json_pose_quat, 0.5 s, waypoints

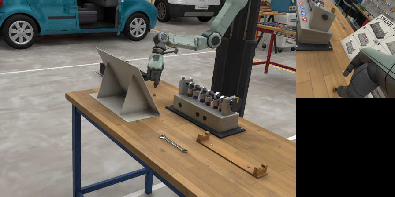R 533 -415 940, 0 0 -100, 100 -1 0, 17, tips 20 31 149, 21 82 150, 8 52 89, -13 48 79. Base. Camera 2387 -59 1549, -92 -20 -35, -23 97 7
{"arm": {"position": [0.533, -0.415, 0.940], "rotation": [0.001, -0.712, -0.702, -0.002], "gripper": 0.017, "thumb": [0.020, 0.031, 0.149], "index": [0.021, 0.082, 0.150], "middle": [0.008, 0.052, 0.089], "ring": [-0.013, 0.048, 0.079]}, "base": [0.000, 0.000, 0.000]}

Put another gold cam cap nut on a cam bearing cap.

{"arm": {"position": [0.525, -0.423, 0.885], "rotation": [-0.001, -0.716, -0.698, 0.001], "index": [0.020, 0.081, 0.150], "middle": [0.008, 0.053, 0.089]}}
